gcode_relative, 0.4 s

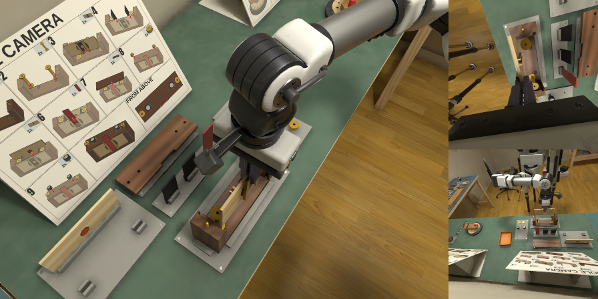R 570 225 144, 0 0 -100, 94 34 0, 4. Camera 381 416 636, 43 -31 -85, -58 -81 1

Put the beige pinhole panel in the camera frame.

G91 G1 X-0.5 Y0.1 Z-3.8 A0.0 B0.0 C0.0 S0.3
